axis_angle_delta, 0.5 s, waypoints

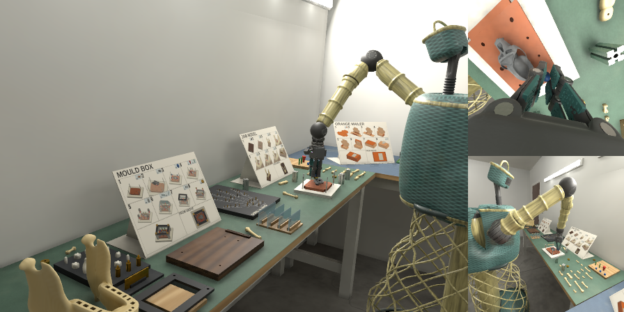R 626 -10 934, 0 -1 -100, 80 -60 0, 10. Base. Camera -272 1917 1487, 58 -78 -22, -79 -61 4

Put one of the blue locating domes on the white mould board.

position: -0.1 0.0 -0.5; rotation: 0.34 -0.85 -0.40 0.1; gripper: 0.0
base: 0.0 0.0 0.0
